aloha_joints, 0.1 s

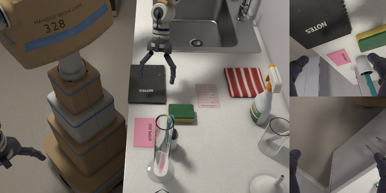R joints 129 1 135 77 54 48 103, 455 -427 1107, 0 0 -100, 0 100 0, 126, tips 0 -74 146, 0 74 147. L joints 110 40 -118 123 -42 -9 14, 404 139 1018, 30 -42 -86, 89 43 11, 105, tips 0 62 147, 0 -60 147. Torso joints 568. Camera 913 -405 1805, -46 44 -77, 69 72 0
[1.924, 0.692, -2.055, 2.147, -0.724, -0.164, 0.237, 0.83, 0.000, 0.062, 0.147, 0.000, -0.060, 0.147, 2.260, 0.016, 2.354, 1.336, 0.941, 0.832, 1.794, 1.00, 0.000, -0.074, 0.146, 0.000, 0.074, 0.147, 0.568]

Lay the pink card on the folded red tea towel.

[1.850, 0.455, -2.008, 1.947, -0.750, -0.184, 0.436, 0.72, 0.000, 0.054, 0.146, 0.000, -0.050, 0.146, 2.261, 0.017, 2.353, 1.338, 0.942, 0.832, 1.793, 1.00, 0.000, -0.074, 0.146, 0.000, 0.074, 0.147, 0.568]
